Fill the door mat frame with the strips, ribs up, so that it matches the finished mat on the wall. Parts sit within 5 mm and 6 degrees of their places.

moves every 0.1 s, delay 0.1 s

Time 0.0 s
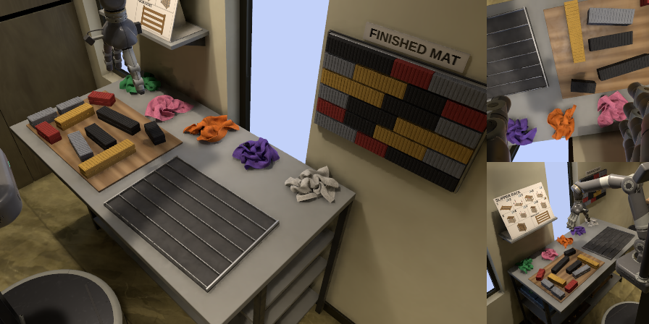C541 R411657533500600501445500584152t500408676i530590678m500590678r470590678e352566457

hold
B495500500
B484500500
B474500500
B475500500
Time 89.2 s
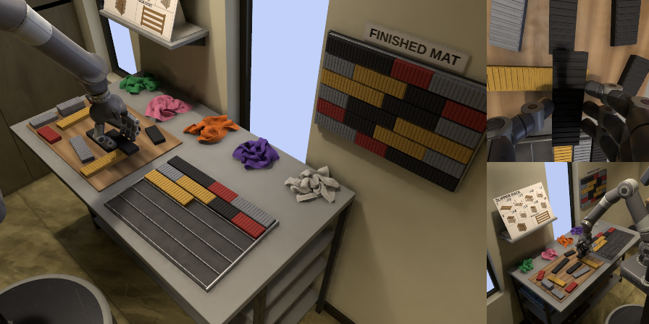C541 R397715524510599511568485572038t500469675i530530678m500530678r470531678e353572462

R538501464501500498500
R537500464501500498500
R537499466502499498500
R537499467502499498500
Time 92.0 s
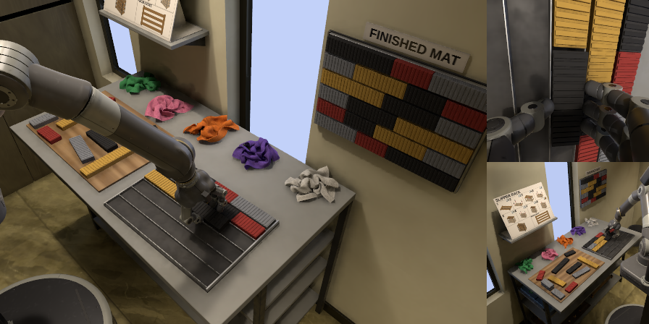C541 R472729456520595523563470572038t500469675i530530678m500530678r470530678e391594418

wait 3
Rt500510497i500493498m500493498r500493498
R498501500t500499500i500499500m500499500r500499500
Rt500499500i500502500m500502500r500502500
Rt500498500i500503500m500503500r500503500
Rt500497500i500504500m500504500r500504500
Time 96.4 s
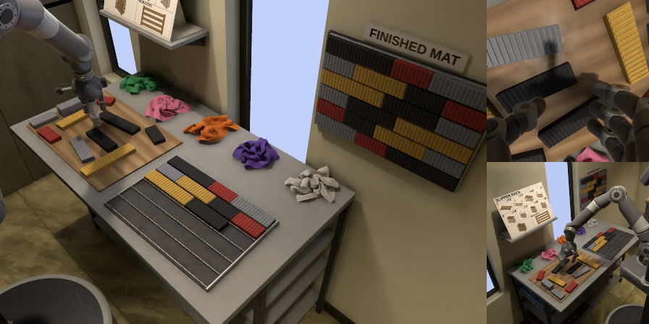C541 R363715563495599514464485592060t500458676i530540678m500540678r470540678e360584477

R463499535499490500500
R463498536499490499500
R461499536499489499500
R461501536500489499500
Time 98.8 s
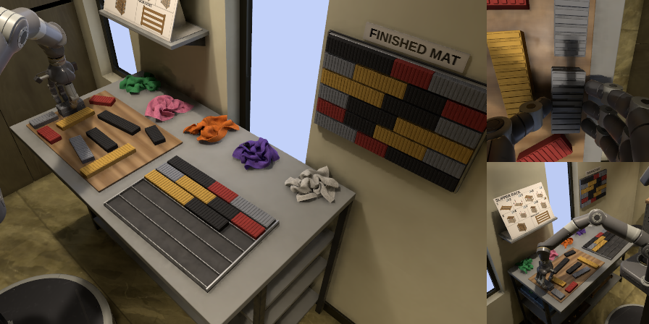C541 R325725601494600506430491571043t500466676i530531678m500532678r470532678e343611510

Rt500525492i500487497m500487497r500487497
Rm500488497
R500495500t500523492i500486497m500486497r500487497
R501488499
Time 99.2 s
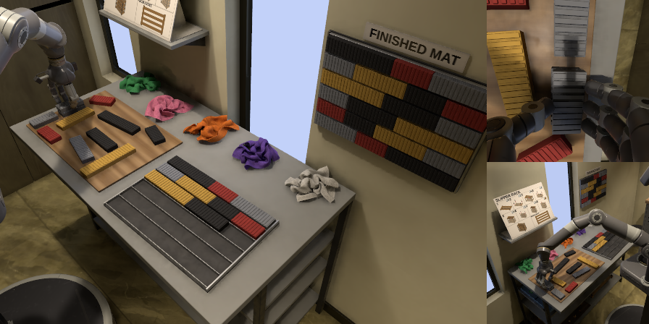C541 R325725601494600506430491571039t500469675i530531678m500531678r470531678e343611510

R506481494501501500500
R513477487501504500500t500522493i500487497
R525480478501507501500
R533488468500508501500t500521493i500488497m500488497r500488497
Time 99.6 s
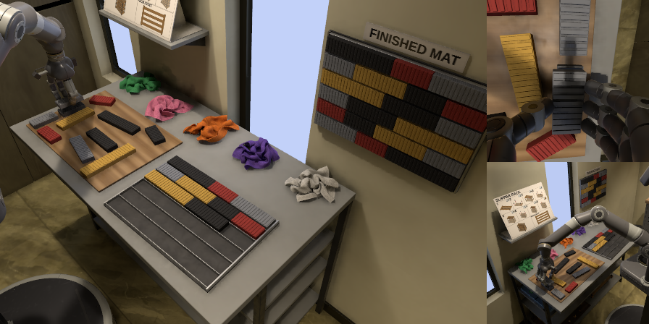C541 R327718598494600508432490573039t500469675i530531678m500531678r470531678e345605505

R538495463500509501500t500520493e523476471
R538498461501509501500
R538500461500509501500r500489498
R537501463500509501500
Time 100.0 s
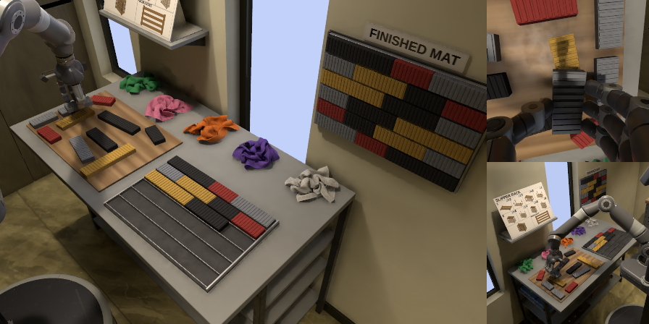C541 R343715583494599511443488581039t500469675i530531678m500531678r470531678e354593492

R537501465500509501500
R538500465500509501500
R538499465501509500500t500519494i500489497r500489497
R538499466501509500500
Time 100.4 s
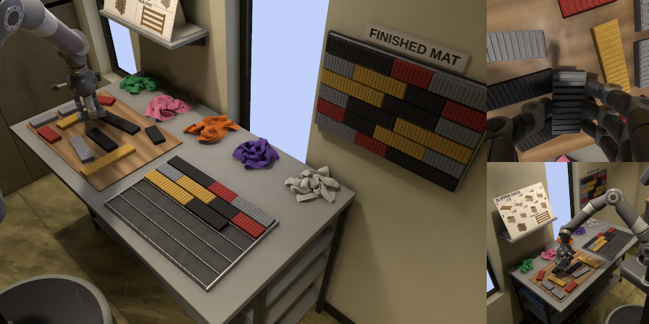C541 R360715566494599512455486588039t500469675i530531678m500531678r470531678e360586480

R539500465500509501500
R539500464500509501500
R539501464501509500500
R538501465501509500500
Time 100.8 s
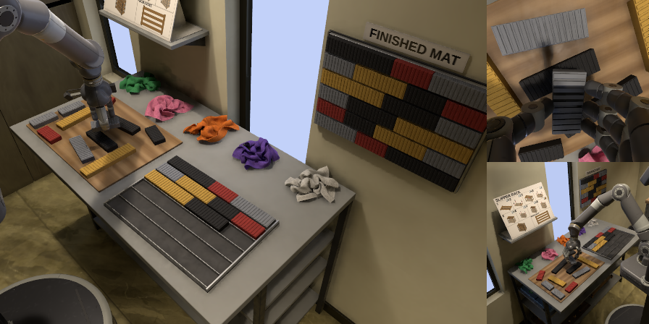C541 R377715551495599515468485594039t500469675i530531678m500531678r470531678e365581468

R538501464501509500500t500518494m500489497
R539500464501509500500
R539499463500509500500
R539499463501509500500
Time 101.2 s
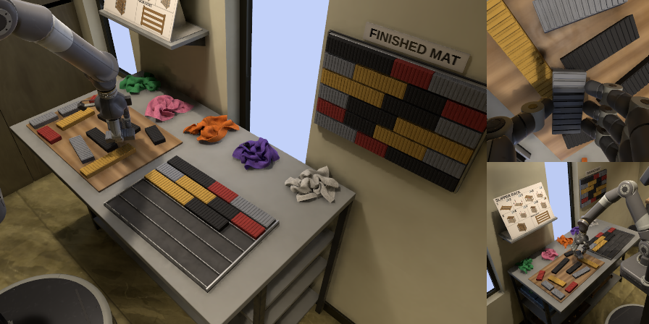C541 R394715535497598517482482597039t500469675i530531678m500531678r470531678e368579457

R539499463501509500500
R539499463501509501500
R539500464501509500500
R538501464501510500500
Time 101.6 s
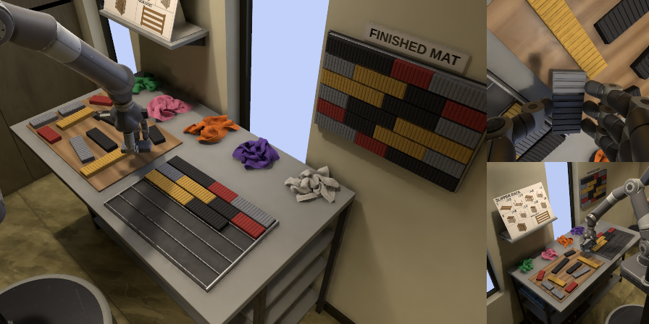C541 R412715518499598519496481598039t500469675i530531678m500531678r470531678e372578446

R537501464501510500500
R537501464501509499500
R537500463501509499500
R536500462501509500500
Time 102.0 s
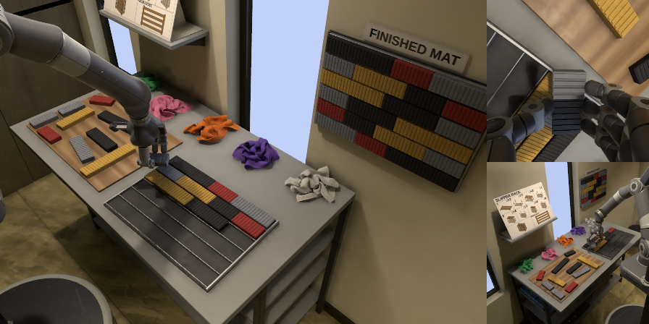C541 R429715502503598521510479597039t500469675i530531678m500531678r470531678e376579437

R537500463501509500500
R537500464501509499500
R537499464501509499500
R537499464501510500500
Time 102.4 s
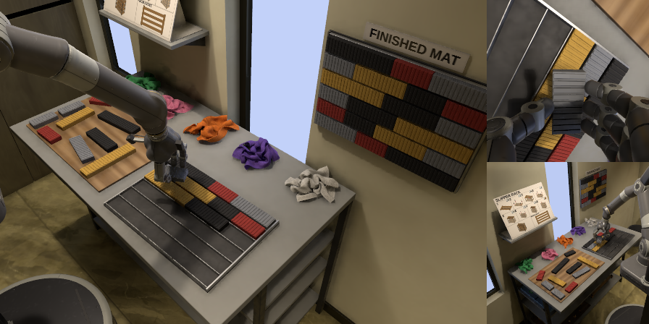C541 R445715485506597522523477594039t500469675i530531678m500531678r470531678e380582429

R538500464501509499500
R538501465501509499500
R537500465501509499500
R537499463501509499500
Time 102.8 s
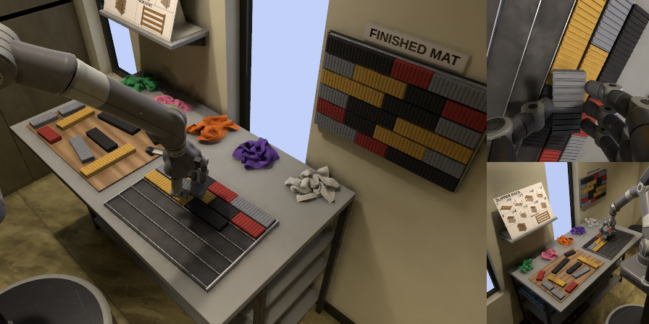C541 R462715469510597523537475590039t500469675i530531678m500531678r470531678e385587422

R537498464501510499500
R538498464501510499500
R538503464501509499500e514521483
R538508464501509498500e516525484
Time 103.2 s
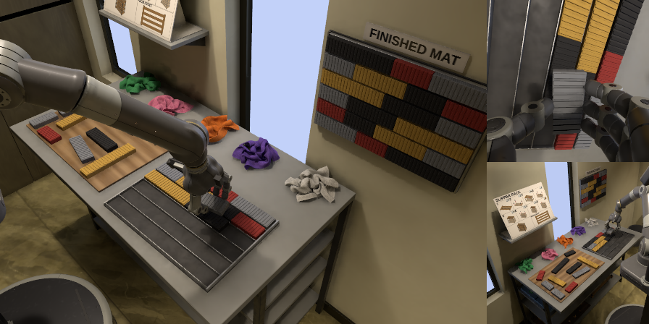C541 R479715453513596523549474583039t500469675i530531678m500531678r470531678e390593416

R533512469501509498500e515523490
R526514477501509499500
R518513484501507499500
R511510490501505498500
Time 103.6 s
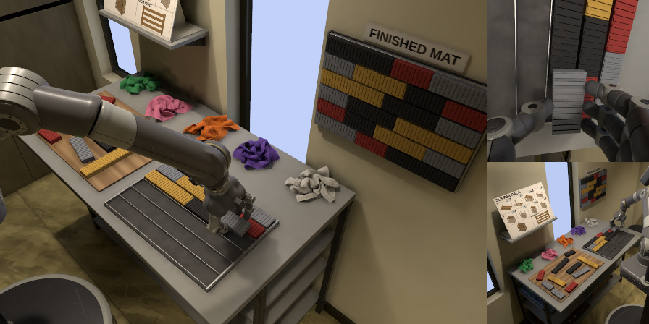C541 R494720439517596522560472575039t500469675i530531678m500531678r470531678e397604411

R505505495500503498500
hold
hold
hold
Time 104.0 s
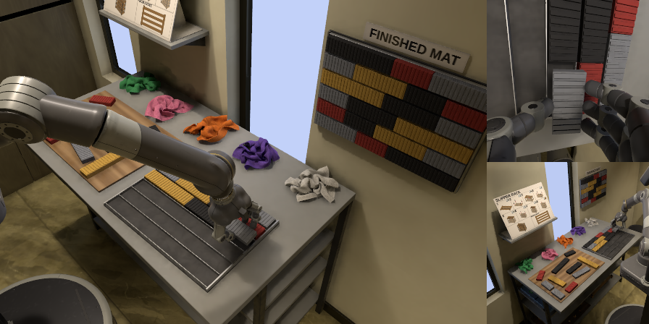C541 R497723436520596522563470572039t500469675i530531678m500531678r470531678e399607410

R499507500
R498514500
R497516501
R497514501
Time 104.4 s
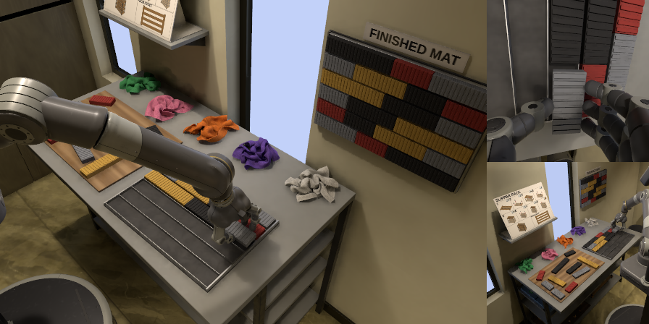C541 R496726436520596522563470572039t500469675i530531678m500531678r470531678e399608409

R496508501
R497504499
hold
R499500499
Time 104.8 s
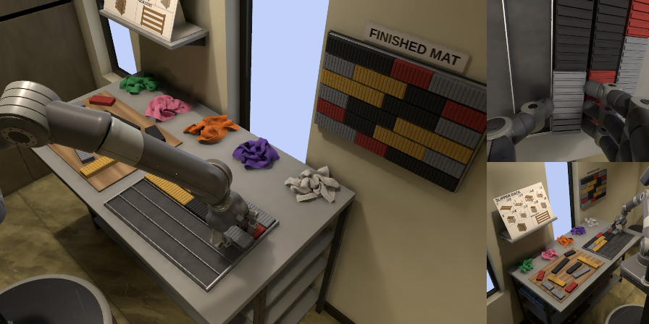C541 R495730436520596522563470572039t500469675i530530678m500531678r470531678e400609409

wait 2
Rt500509498i500495499m500494499r500494499
R499501499t500501500i500499500m500499500r500499500
Rt500498500i500502500m500501500r500501500
Rt500497500i500503500m500503500r500503500
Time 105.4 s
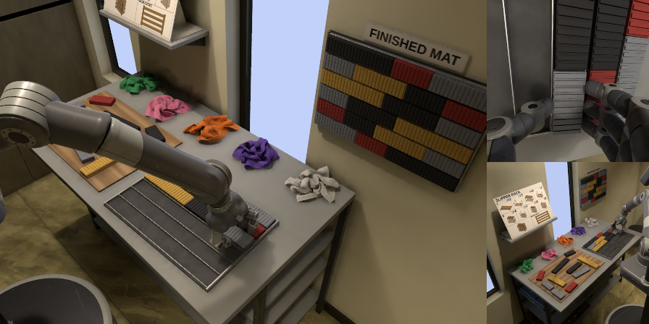C541 R495730436520595522563470572040t500468676i530531678m500532679r470532679e400609409

Rt500496500i500503500m500503500r500503500
Rt500492500i500507500m500507499r500507499
Rt500492500i500508500m500507499r500508499
Rt500491501i500506500m500505500r500505500
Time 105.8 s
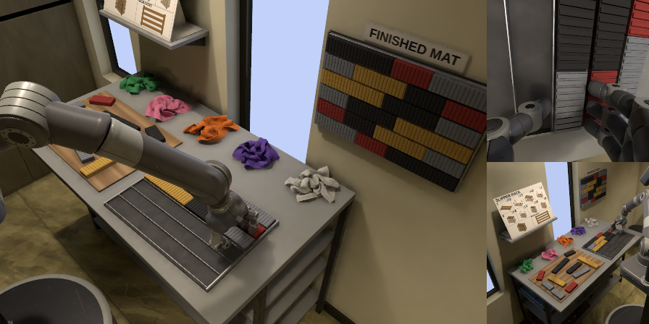C541 R495730436520595522563470572050t500464675i530537678m500537678r470538678e400609409

Rt500492501i500502500m500502500
R500497500t500492501
R500492500r500499500
R498482502500502500500t500497500
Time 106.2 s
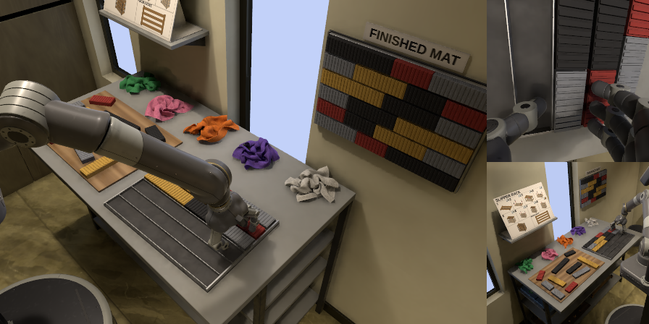C541 R495729436520596522563471572061t500456676i530540678m500541678r470541678e400609409

R494472505500506501500t500501500
R485470513499510501500t500502500
R473475523499513502500
R464484530499515502500t500502500
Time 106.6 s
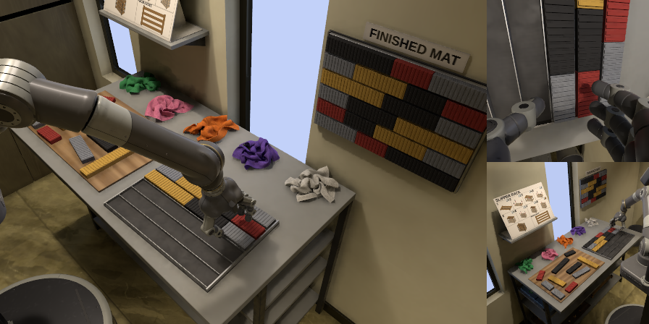C541 R490718440522596519571471564061t500456676i530540678m500541678r470541678e395600413

R460493532498516502500
R459498533498516502500
R460498534499516503500
R460498533499515503500
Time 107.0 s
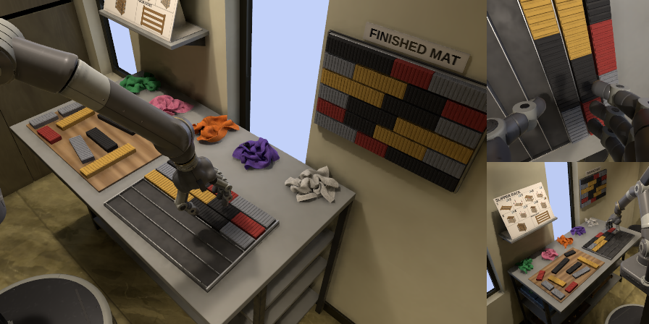C541 R473715454523597512585474545060t500457676i530540678m500541678r470541678e384586427

R459500534499515503500
R458501534499516502500
R459500533499516502500
R459499532499515503500
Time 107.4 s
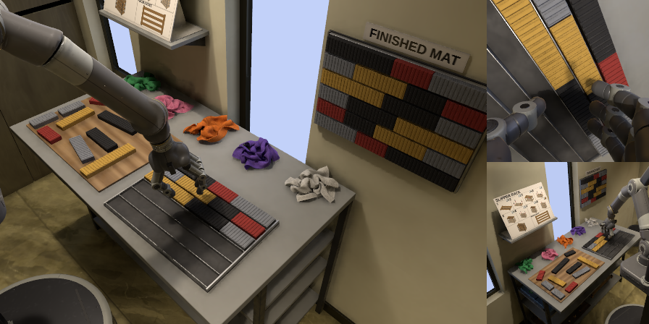C541 R455715469522597506595477523060t500457676i530540678m500541678r470541678e374578442

R459500533499515503500
R459501534499516503500
R459501534499516503500
R460501533500516503500
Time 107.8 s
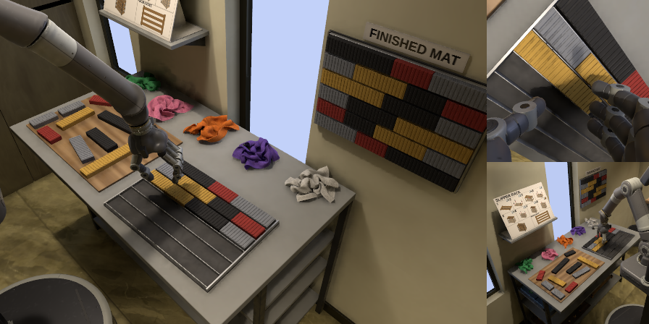C541 R436715484519598500598481499060t500457676i530540678m500541678r470541678e363575455

R460500534500516502500
R460499534500515502500
R459500533500515503500
R460500532500516503500
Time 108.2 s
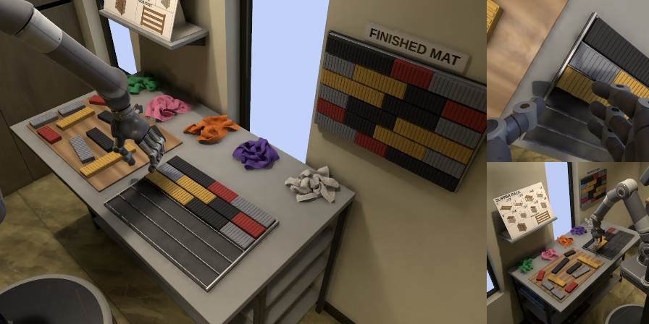C541 R418715499515599496596484475060t500457676i530540678m500541678r470541678e352573465

R460501531501516502500
R459502531501516502500
R459504531501516502500
R463508529501515502500
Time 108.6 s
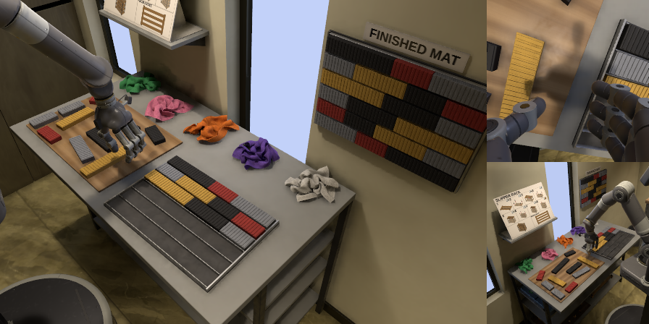C541 R400715513511599494587487452060t500457676i530540678m500541678r470541678e343573472

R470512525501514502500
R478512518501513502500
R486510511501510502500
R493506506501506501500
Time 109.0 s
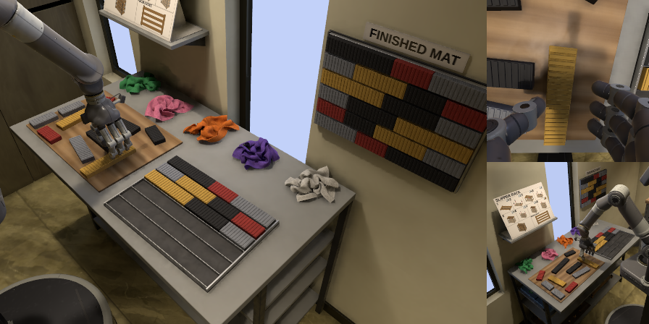C541 R388720523507599493575490434060t500457676i530540678m500541678r470541678e338576479

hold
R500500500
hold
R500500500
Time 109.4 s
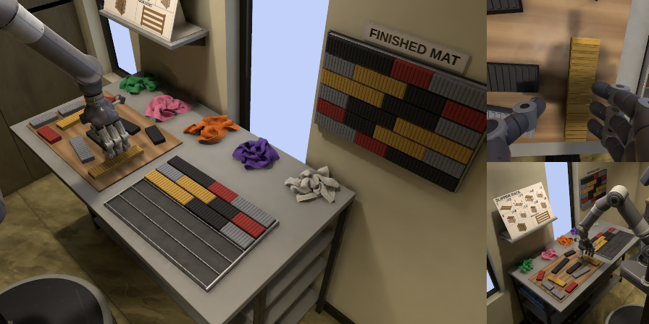C541 R387721524506600493572491432060t500457676i530540678m500541678r470541678e337577481

hold
R504500499
R511499497501501500500
R515499496
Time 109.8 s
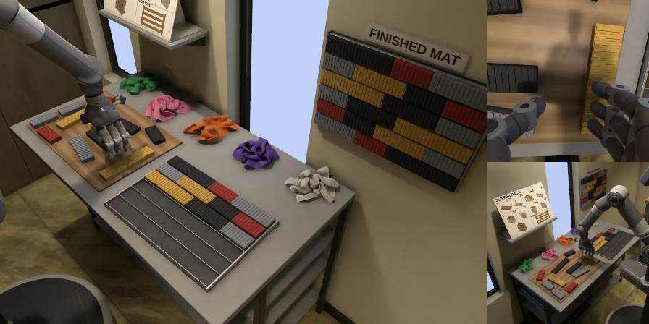C541 R388721523506600493572491432060t500457676i530540678m500541678r470541678e338577481

R514499497
R510500498
R504500499500501500500
hold
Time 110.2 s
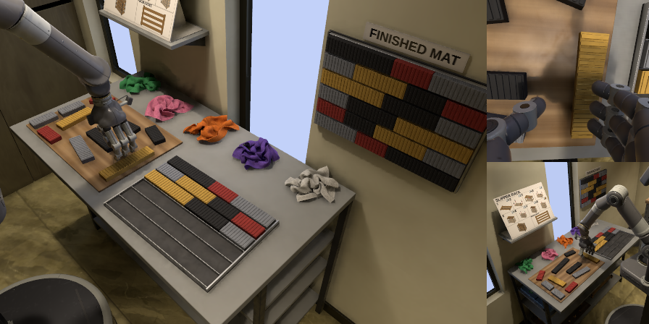C541 R393721522506600494572491431060t500457676i530540678m500541678r470541678e341578481

R500500500500500500500
hold
hold
R503500499
R508500499
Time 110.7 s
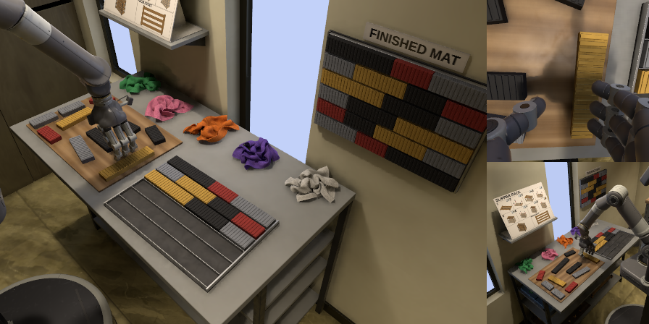C541 R394721522506600494571491431060t500457676i530540678m500541678r470541678e341578481

R515500497
R522500495
R522500495
R516500497
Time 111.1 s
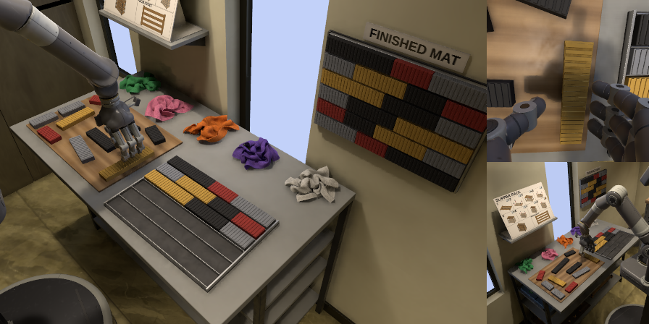C541 R401721521506600494571491431060t500457676i530540678m500541678r470541678e344579481

R508500498
hold
hold
hold
R496499496
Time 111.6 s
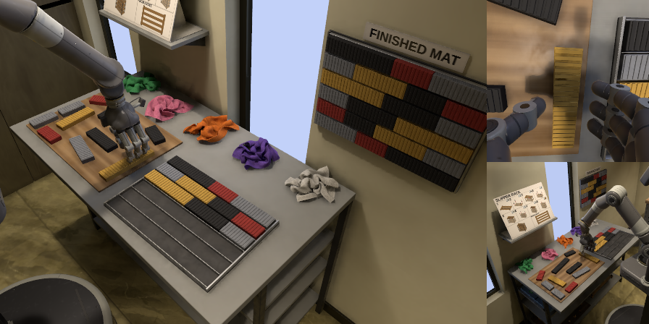C541 R404721520506600494571491431060t500457676i530540678m500541678r470541678e347580481

R492500492
R491503491499501500500
R493508493
R497514497
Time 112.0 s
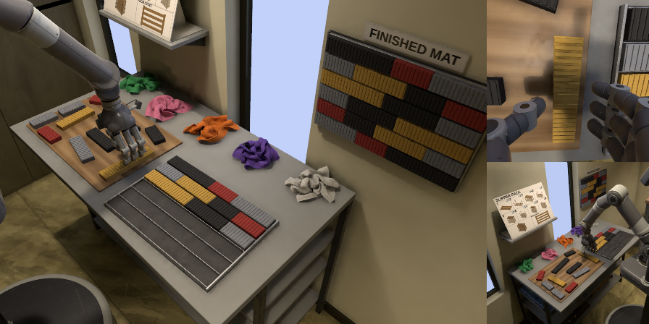C541 R401722517506600493571491430060t500457676i530540678m500541678r470541678e345579480

R499517499
R500515500
R500511500t500505500i500496500m500496500r500495500
R500507500t500513500i500488500m500488500r500488500
